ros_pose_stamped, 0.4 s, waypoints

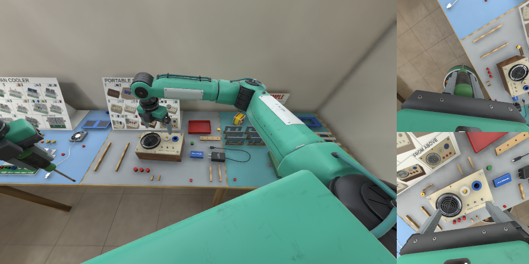R 575 5 171, -1 -1 -100, -64 -77 1, 110. L 456 335 273, 3 3 -100, 49 -87 -1, 29. Base. Head -20 49. Camera 128 -24 613, 62 -23 -75, -34 -94 0
right_pose: {position: {x: 0.5747, y: 0.0045, z: 0.1710}, orientation: {x: 0.940, y: -0.342, z: -0.001, w: 0.007}}
right_gripper: {position: 0.1097}
left_pose: {position: {x: 0.4563, y: 0.3354, z: 0.2734}, orientation: {x: -0.967, y: -0.253, z: -0.019, w: 0.009}}
left_gripper: {position: 0.0288}
base: {forward: 0.0000, left: 0.0000, turn_left: 0.000}
head: {pan: -0.351, tilt: 0.849}

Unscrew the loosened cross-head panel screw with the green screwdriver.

right_pose: {position: {x: 0.5958, y: 0.0534, z: 0.1697}, orientation: {x: 0.952, y: -0.306, z: 0.000, w: 0.003}}
left_pose: {position: {x: 0.4470, y: 0.3468, z: 0.2740}, orientation: {x: -0.971, y: -0.239, z: -0.016, w: 0.008}}
left_gripper: {position: 0.0000}
base: {forward: 0.0000, left: -0.0003, turn_left: 0.000}
head: {pan: -0.352, tilt: 0.849}
